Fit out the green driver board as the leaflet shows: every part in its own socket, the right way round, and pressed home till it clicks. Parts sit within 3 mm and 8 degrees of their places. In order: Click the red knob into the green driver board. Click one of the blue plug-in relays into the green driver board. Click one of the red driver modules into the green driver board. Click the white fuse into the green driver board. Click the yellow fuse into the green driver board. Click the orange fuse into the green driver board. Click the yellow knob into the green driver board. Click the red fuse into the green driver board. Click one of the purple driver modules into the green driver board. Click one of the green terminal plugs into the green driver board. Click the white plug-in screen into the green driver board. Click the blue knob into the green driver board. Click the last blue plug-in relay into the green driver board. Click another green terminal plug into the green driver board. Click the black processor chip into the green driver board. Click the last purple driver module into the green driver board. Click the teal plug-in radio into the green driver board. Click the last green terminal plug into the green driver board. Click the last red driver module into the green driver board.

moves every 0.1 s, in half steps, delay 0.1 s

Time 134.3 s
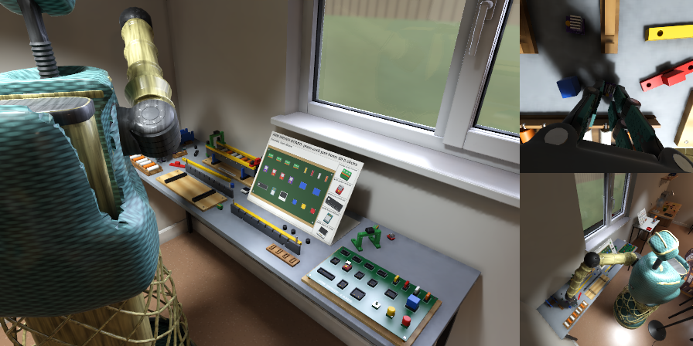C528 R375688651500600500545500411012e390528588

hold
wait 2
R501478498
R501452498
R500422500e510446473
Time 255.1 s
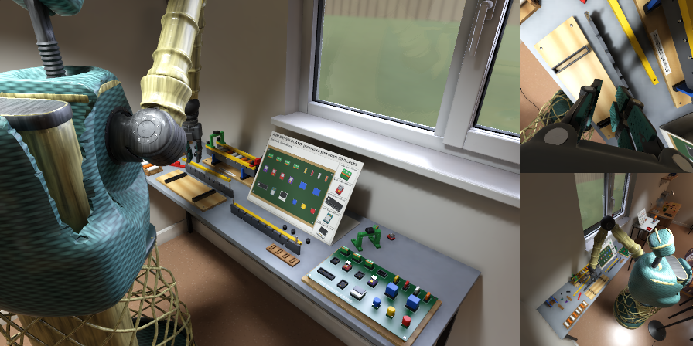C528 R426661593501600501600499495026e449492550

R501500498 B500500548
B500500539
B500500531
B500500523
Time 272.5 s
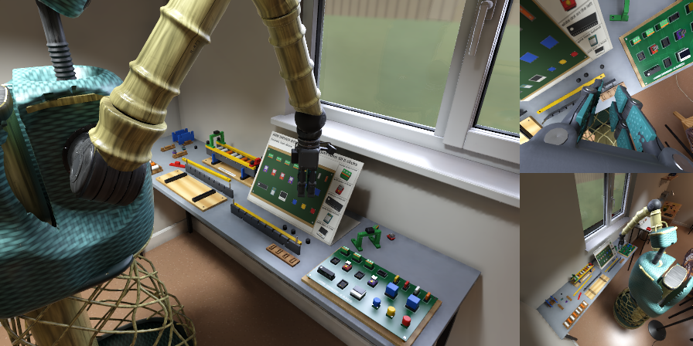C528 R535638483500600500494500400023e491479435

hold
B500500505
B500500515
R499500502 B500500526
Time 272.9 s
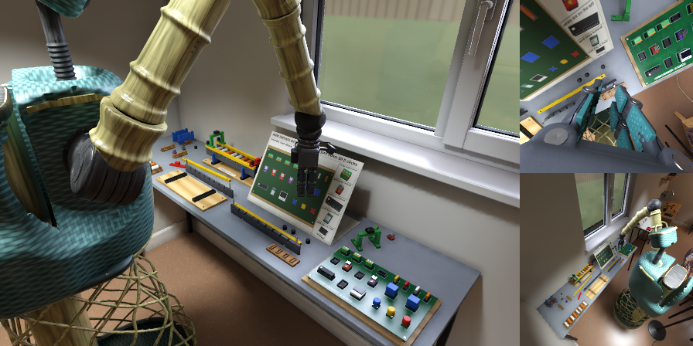C528 R535638484500600501495501400023e492479436

R499500504 B500500536
R499500504 B500500545
R498500503 B500500554
B500500562
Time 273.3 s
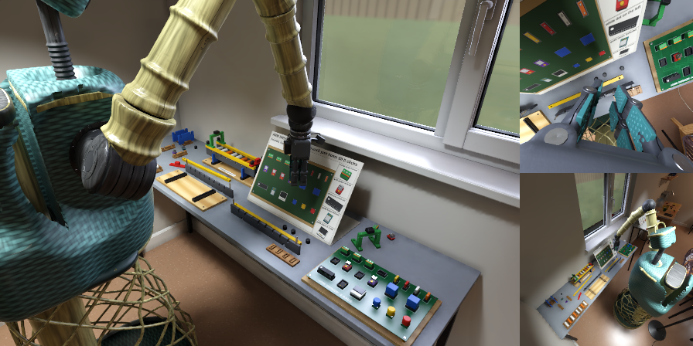C528 R530638504500600501507501400023e493479448

B500500568
R499500502 B500500573
B500500577
B500500579
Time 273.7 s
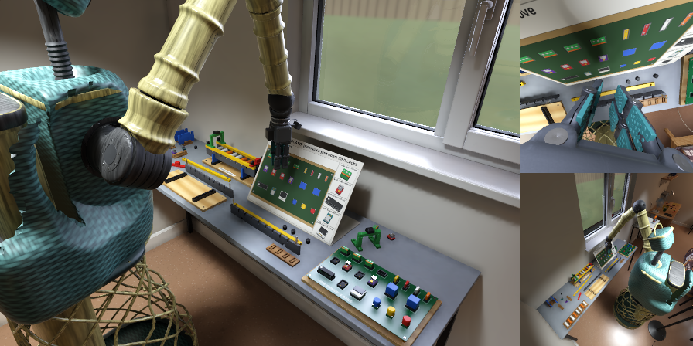C528 R515638535500600500528500404023e490479472

B500500579
B500500578
B500500575
B500500570
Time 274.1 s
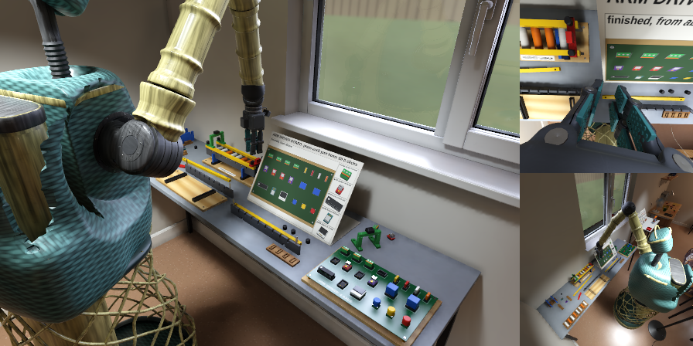C528 R491638566500600500550500413023e482479499

B500500566
B500500559
B500500551
B500500541
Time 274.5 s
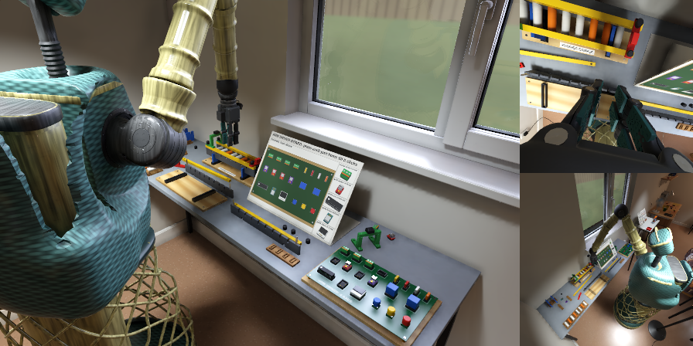C528 R467638586500600500566500425023e470479520

R501498498 B500500531
B500500521
R501500498 B500500510
R502500497
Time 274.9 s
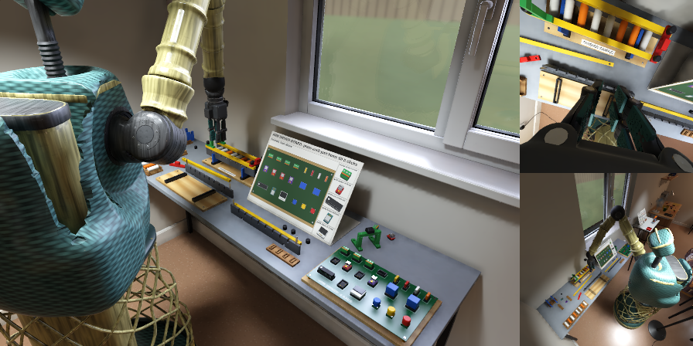C528 R455638593500600500572500430023e463479528

hold
hold
hold
R485504517500492500500
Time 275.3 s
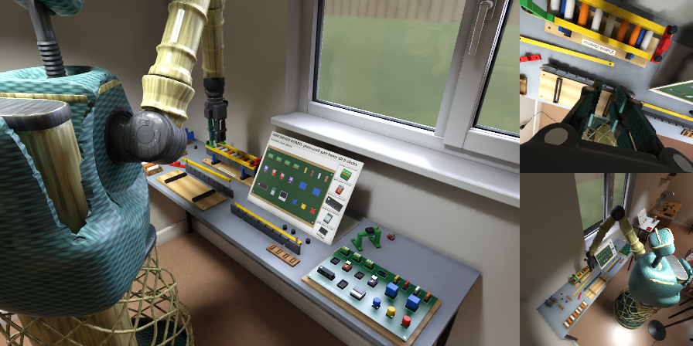C528 R456638593500600500572500430023e463479529

R470510535500484500500
R453516555500474500500
R441518571500468500500
R439520574500464500500
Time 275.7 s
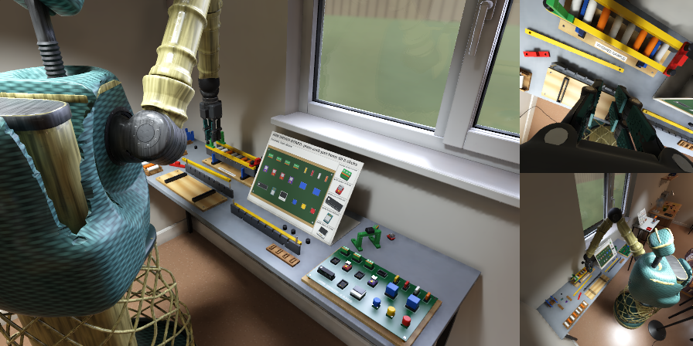C528 R448641602500600500581500442023e461483534

R436522575500464500500
R436522575502464501500e490546555
R436520575502464501500e494548552
R436520575502464501500e490550552
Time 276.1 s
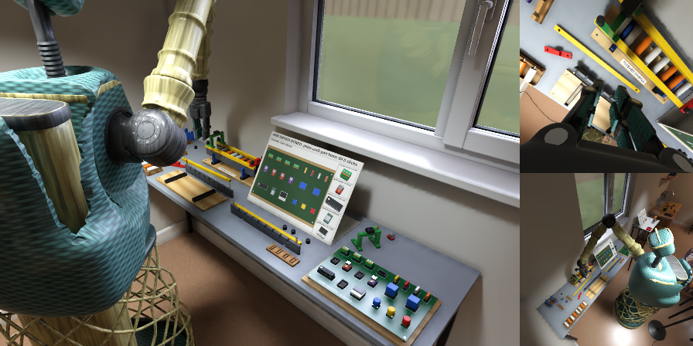C528 R434645618500600500594500466023e458492547

R435520576502464501500e486552554
R435522576502464501500e484554553
R438522576502464501500e482556551
R439522574503466500500e482558549
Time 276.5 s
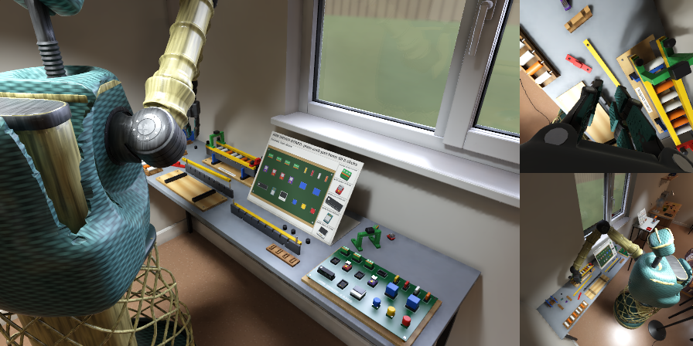C528 R419650637500600499600500496023e453507561

R436520575503466500500e480562547
R436520575502464501500e476564547
R438520576502464501500e474568546
R438522576502464501500
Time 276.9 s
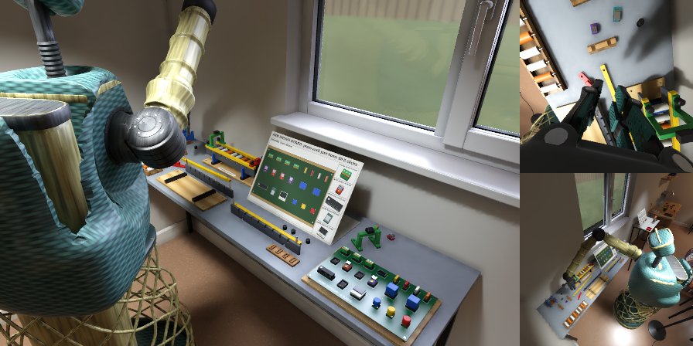C528 R407654651500600500598500519023e450517569

R436524575502464501500
R439526574502466501500
R438534571503466500500
R445552566503468500500
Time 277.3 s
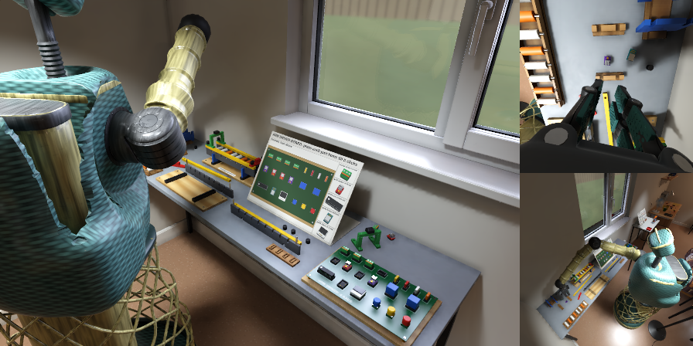C528 R393660668500600499589500545023e442534579

R454568553502474501500
R474576533502484501500
R488572516503494500500
R496554505503498500500e497540508
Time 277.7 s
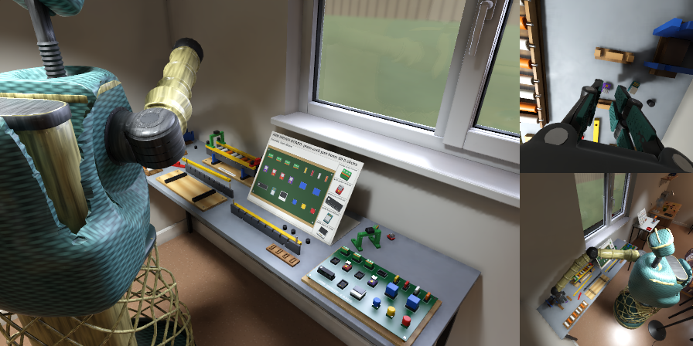C528 R385674678500600499581500559023e433554586

R500534500
hold
R501504498
hold
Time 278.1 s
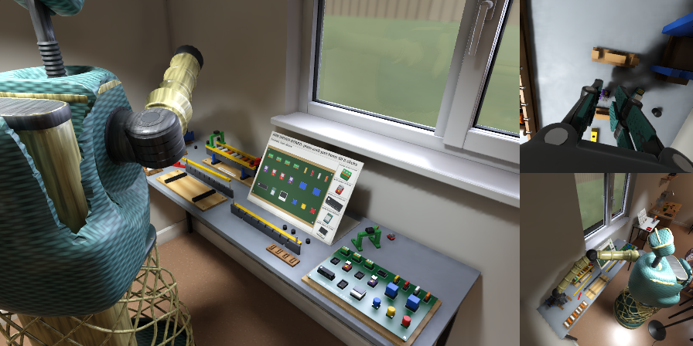C528 R384681678500600500581500559023e432560588

hold
R502514501
R503528500500498500500
R501532498
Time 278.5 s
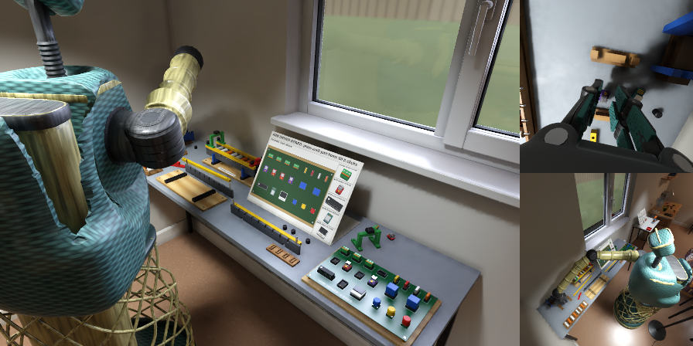C528 R385683678500600500580500559023e432561588

R502524501
R500516500
R498508499
hold
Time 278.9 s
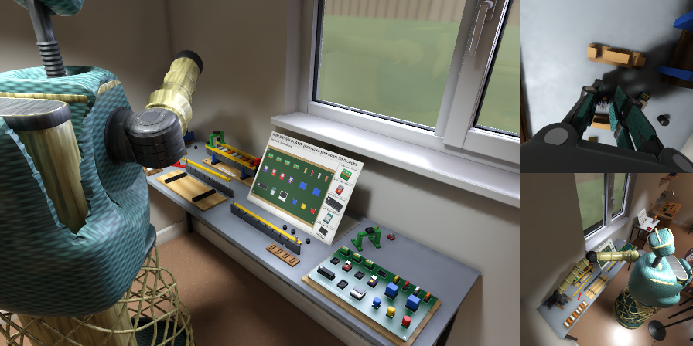C528 R385688678500600500580500560023e432565588

R497500500500500500477
hold
hold
hold
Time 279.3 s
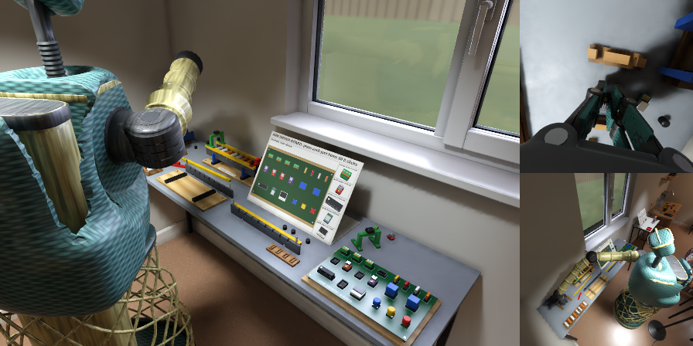C528 R385688678500600500580500560012e432566588

hold
hold
R498474499
R498446499
R502416497
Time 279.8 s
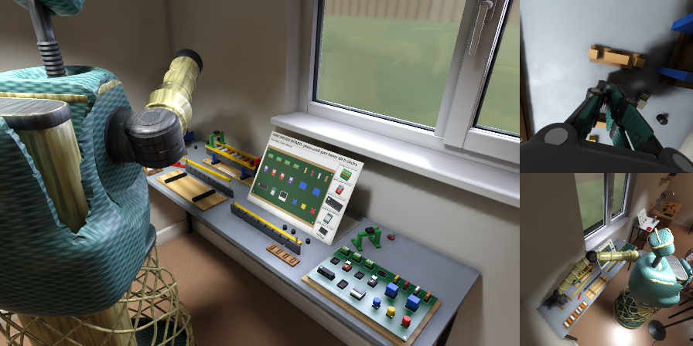C528 R384684678500600500580500560012e432564588

R509402491500504500500e519428484
R524408470500514500500e536410474
R543426445500522500500
R557452425497528500500
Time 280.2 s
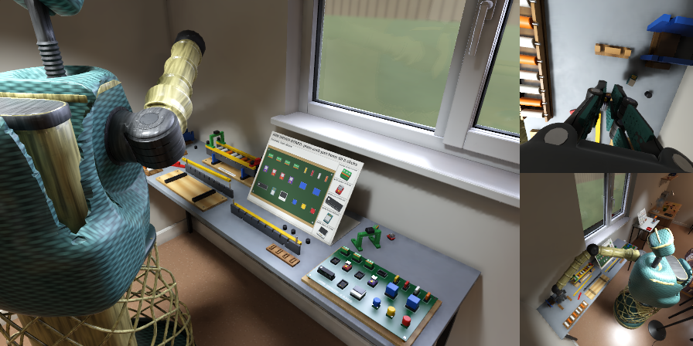C528 R388665673500600502584499554012e436547584

R566474417497534500500
R569490412497536500500
R567498411498536499500
R569502409498538499500e531438461
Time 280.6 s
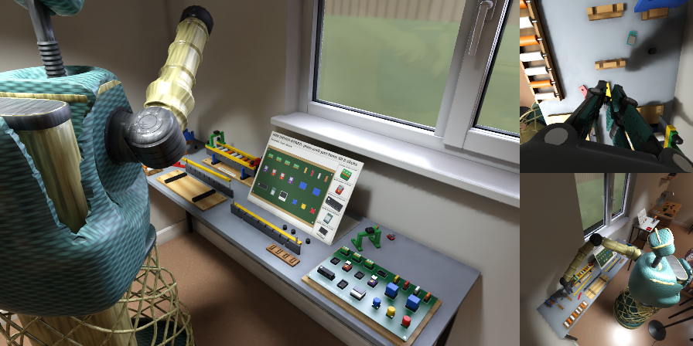C528 R402660656500600502595500532012e446527576

R570502410497538500500
R572502411497536500500
R569504412498536499500
R567504411498538499500
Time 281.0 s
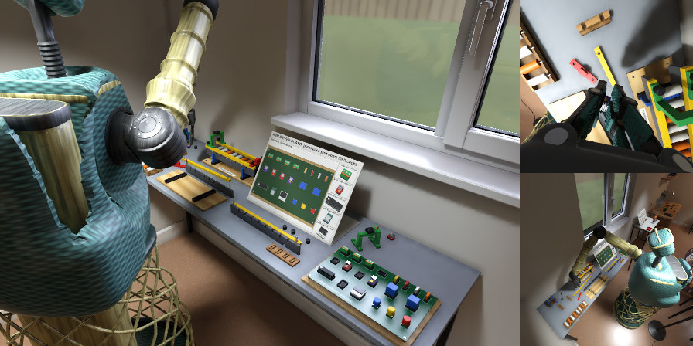C528 R417661636500600501600500505012e452514567

R567502411498538499500
R568502413498538499500
R570502415498540499500
R570502415497542500500e516466467
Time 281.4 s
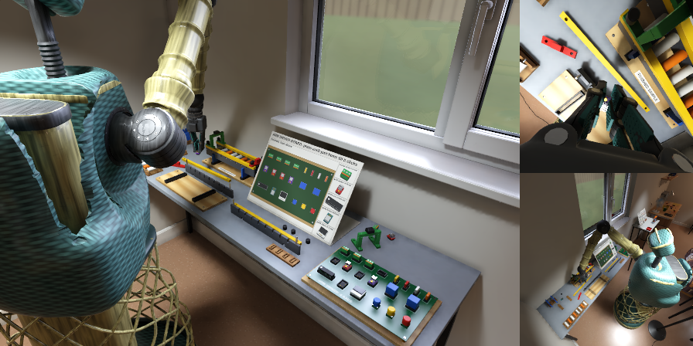C528 R434662615500600501596500472012e454501556

R570502415498542499500e518468469
R571502416498544499500e515470469
R573500417498546499500
R573500417498548499500
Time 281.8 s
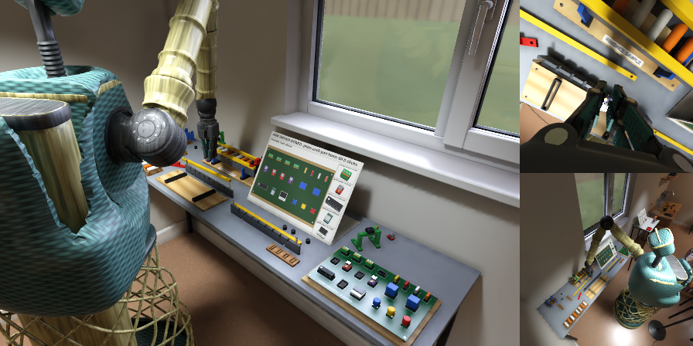C528 R447662599500600501584500445012e457495551

R574500418498548499500
R576498419498550499500
R576498422498552499500
R578498423500556500500
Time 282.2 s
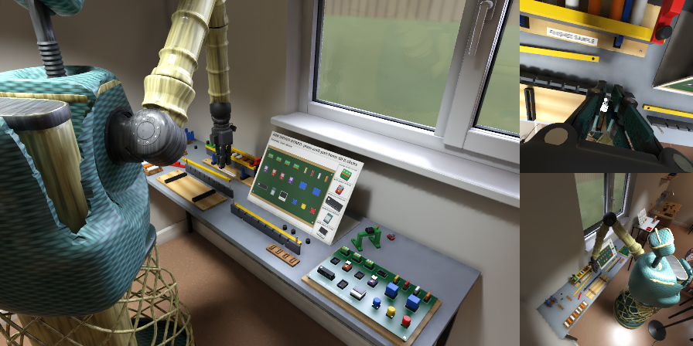C528 R464662581500600501558500418012e462490544

R578496423500558500500
R581496423498560499500
R581496426500560497500
R580496427500562497500
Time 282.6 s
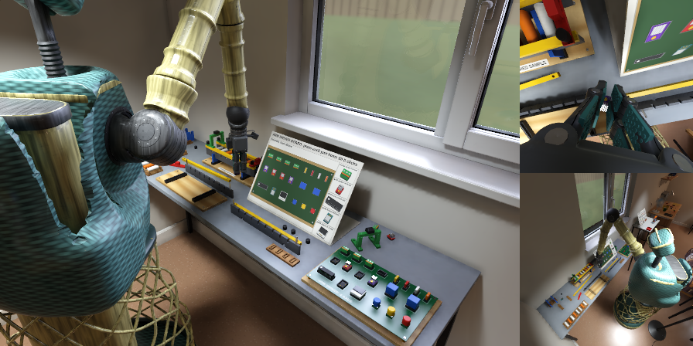C528 R482661564500600501517501401012e471487536

R580496427498564499500
R579496426498564499500
R576496422498564499500
R575494421498566499500
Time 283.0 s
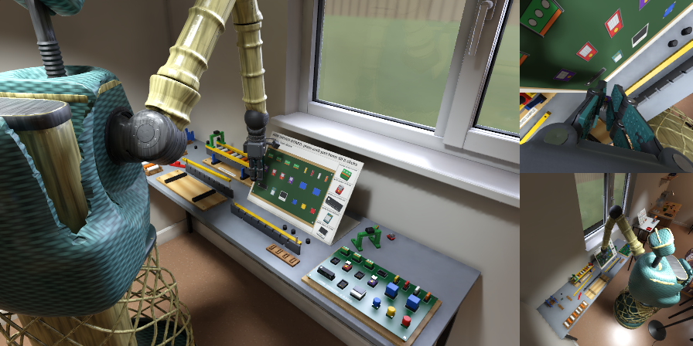C528 R499661548500600501469501405012e482486527

R574494418498566499500
R570496417498562499500
R568498413498562499500
R565498411500562497500
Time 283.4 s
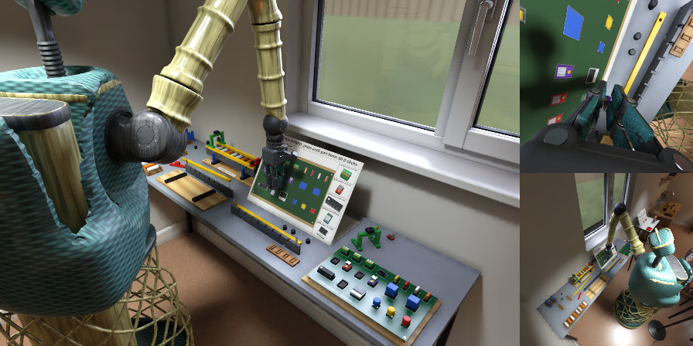C528 R517660527500600501424500435012e496484512

R563498410500562497500
R560498408498560499500e536500444
R558498406498560499500e532500442
R557498405498560499500e531500444
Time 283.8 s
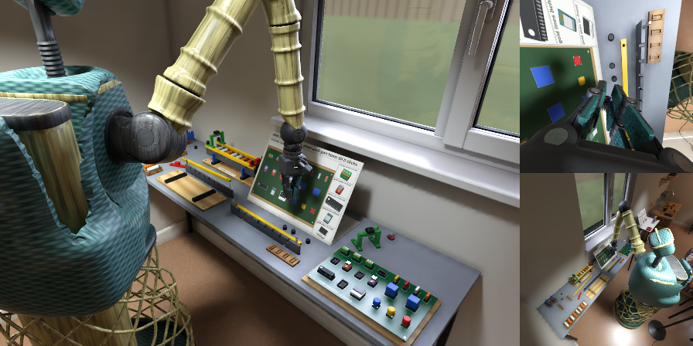C528 R528660509500600501404500471012e503484501

R553498403498560499500e527502446
R549498402498558499500e524502446
R549498402498558499500e523504448
R550500400498558499500e525506449
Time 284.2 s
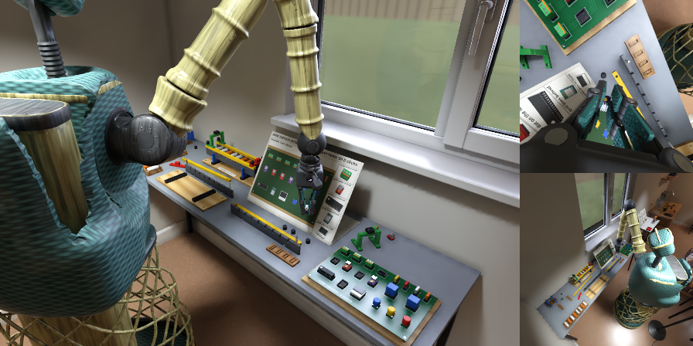C528 R539660487500600501401500516012e511485487

R550506400498556499500e527512453
R548514404498556499500e533520455
R546524410498554499500e539528457
R539538422498544499500e548538458
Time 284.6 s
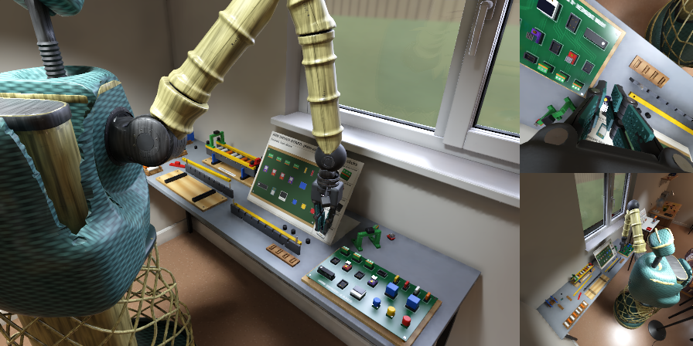C528 R550662466500600501417500556012e517487474

R528548444498532499500e550544462
R518550469498520499500e546544471
R509546484498508499500e539540477
R504534495
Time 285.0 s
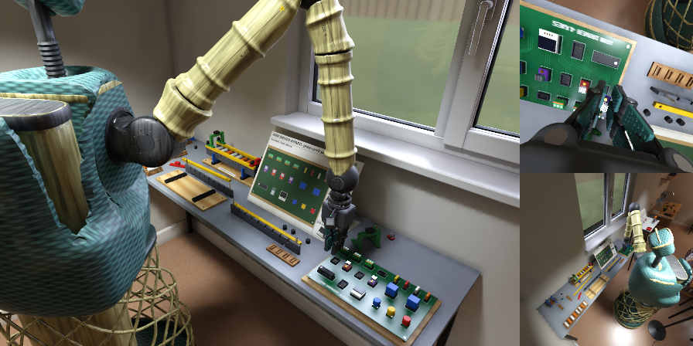C528 R555673455500600500431500572012e528496466

R500524500
R499514502
R499506502
hold
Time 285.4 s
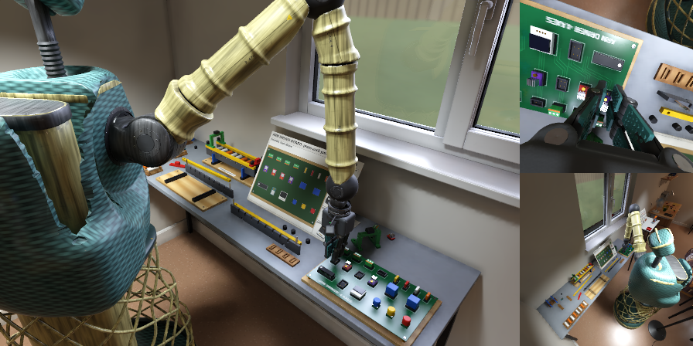C528 R555678455501600500431501572012e532502463

hold
R499498502
hold
R498500503
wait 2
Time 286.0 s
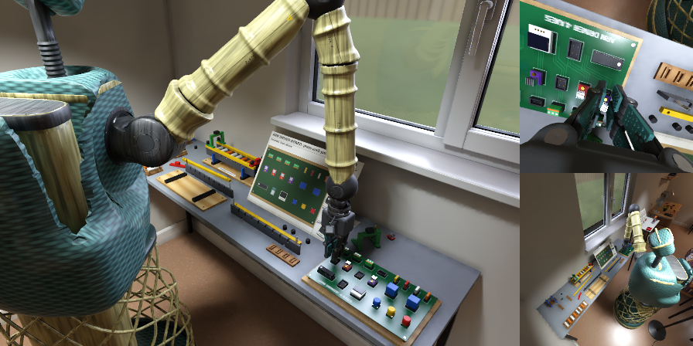C528 R555678455501600500431501572012e532502463

hold
R497510500
R497522500
R501518498
R503508500
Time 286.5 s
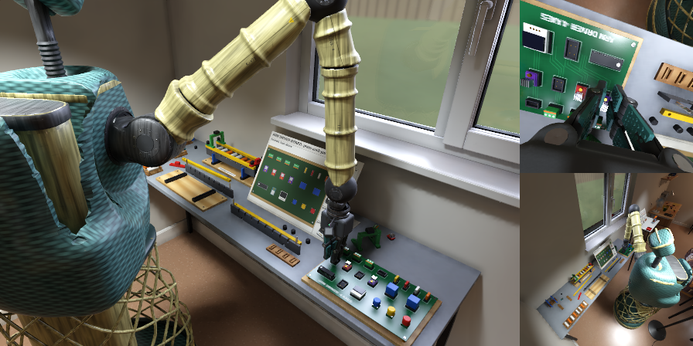C528 R555680455501600500431501572012e534504462

R500506503
R496504505
R496506502499500502500
R496508499
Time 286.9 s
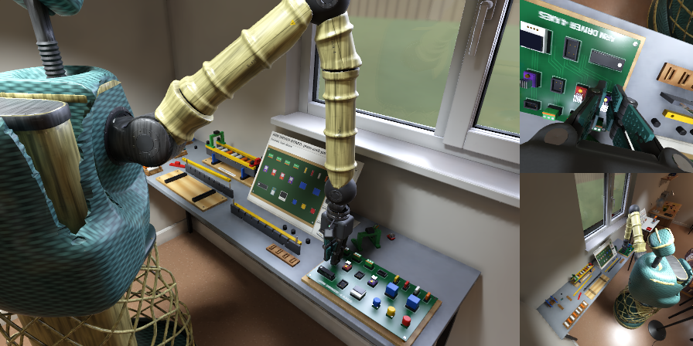C528 R555681455501600499431501572012e535504462

R497510498
R498516496
R498522499
R497528500
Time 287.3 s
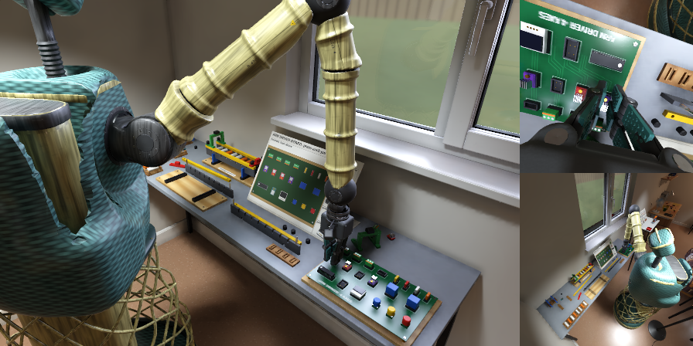C528 R555681455501600500431501572012e535505461

hold
hold
R499512502
R499500502
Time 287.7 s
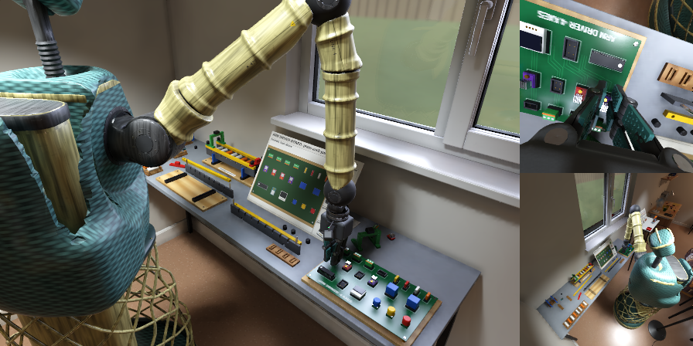C528 R555681455502600500431501572012e535505459

R499498502
hold
hold
R497494500
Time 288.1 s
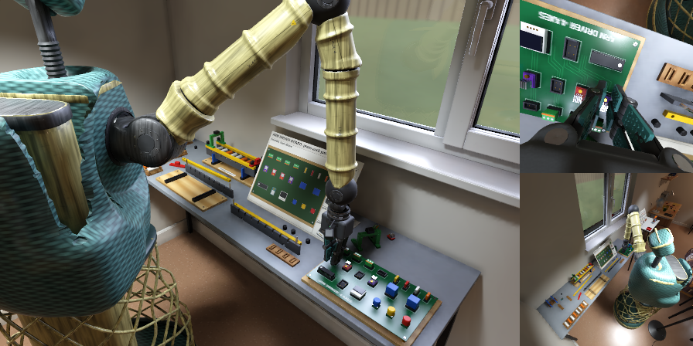C528 R555681455500600499431501572012e535505464

R497490500
hold
hold
R500500497
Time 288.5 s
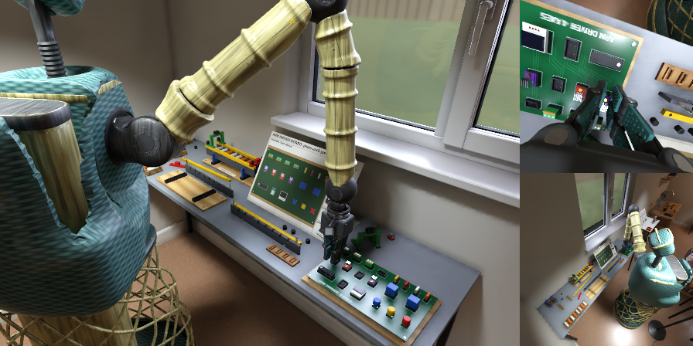C528 R555680455500600499431501572012e534504464

hold
hold
R499494502
R499492502
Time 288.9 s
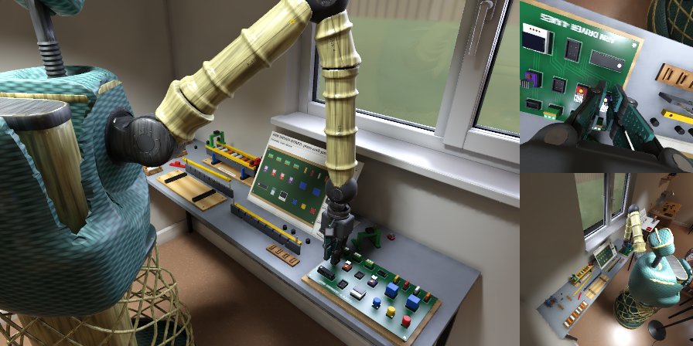C528 R555680455500600499431501572012e534503464

R498492499
R498492499
R499494502
hold
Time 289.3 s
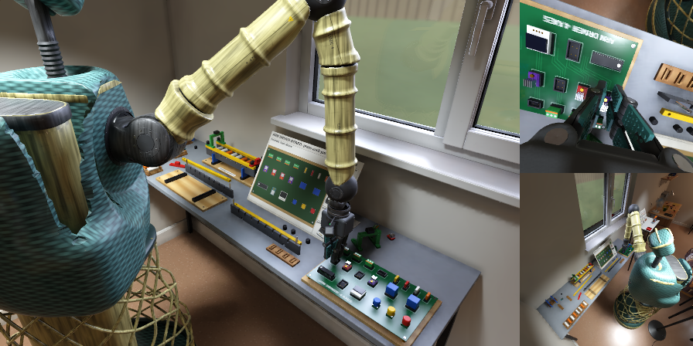C528 R555678455500600499431501572012e533502464

hold
hold
hold
hold
R498500499
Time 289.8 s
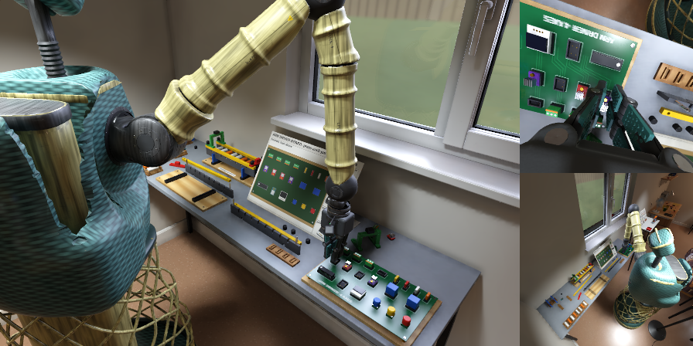C528 R555678455500600499431501572012e533502464

hold
hold
hold
R500512500501500498500
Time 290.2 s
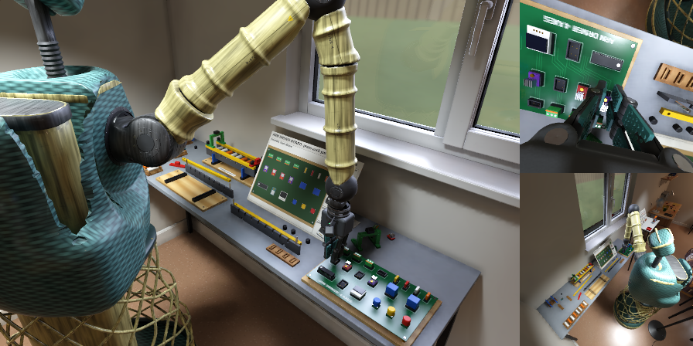C528 R555678455500600499431501572012e533502464

R500522497502500497500e516518475
R497518498e513514482
R496508502e505506494
Re503506502
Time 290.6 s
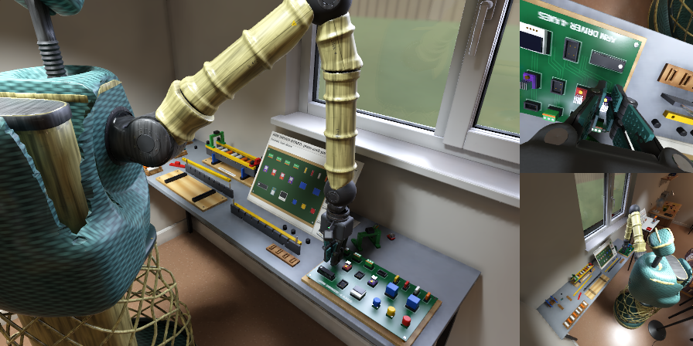C528 R555681455502600500431501572012e535504461

R500504503500500500500
R503502500
R503502500
R500506497
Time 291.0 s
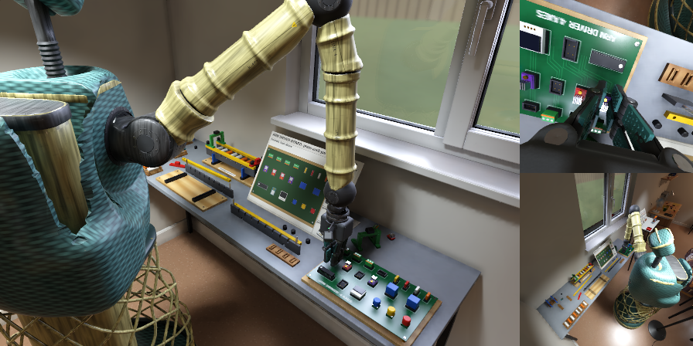C528 R555682455502600501431501572012e535505461

R498510496
R498518499e512516501
R498524499
hold
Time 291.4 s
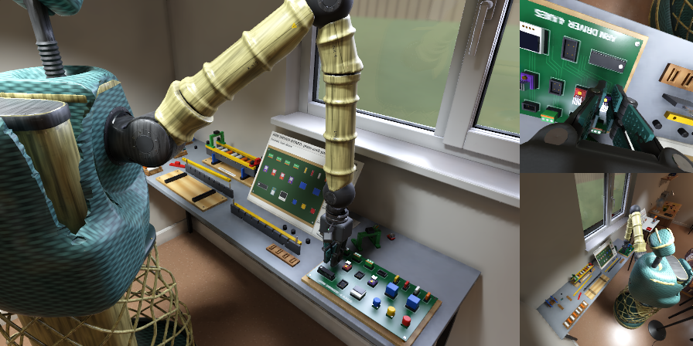C528 R555682455503600501431501572012e536506459

hold
R500524500
hold
hold
R500508500
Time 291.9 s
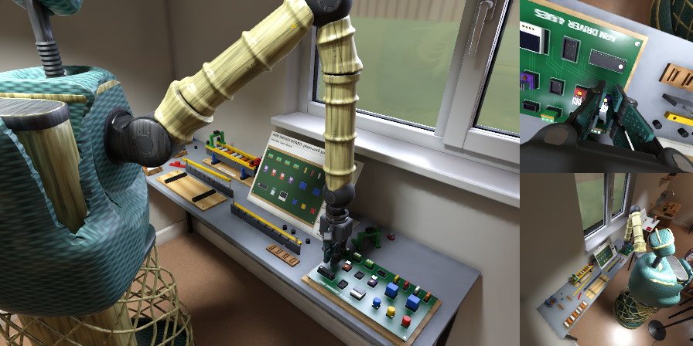C528 R555683455503600501431501572012e536506459

R500494500
R499490502
hold
hold
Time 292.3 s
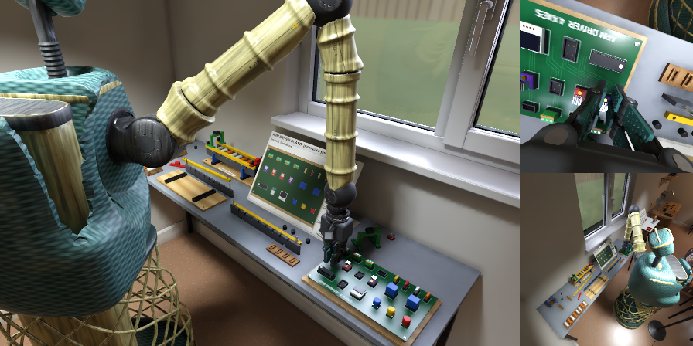C528 R555682455501600500431501572012e535505462

R498490499500500500512
hold
hold
hold
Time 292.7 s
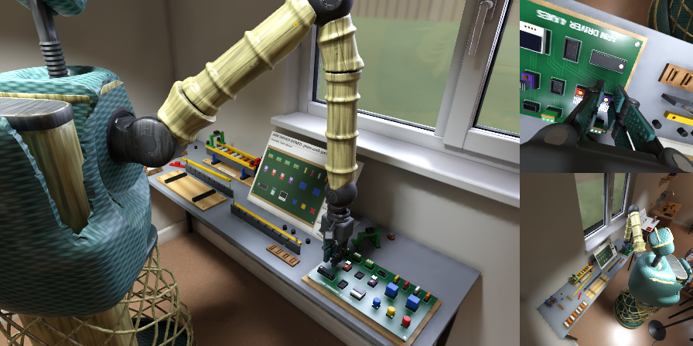C528 R555682455501600501431501572024e535504462

R497502500
hold
hold
R503502500
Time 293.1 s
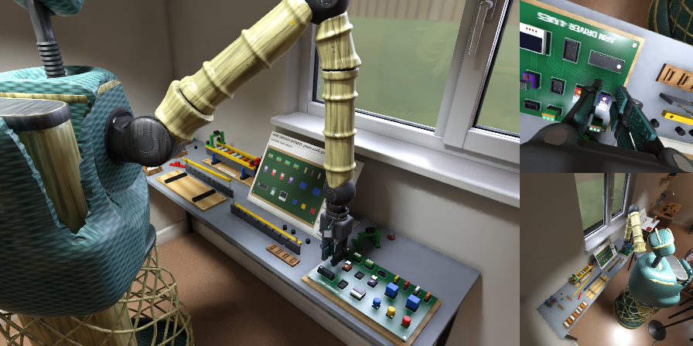C528 R555681455502600500431501572024e535505463

hold
R497484500
R496460502
R489436512501494498503
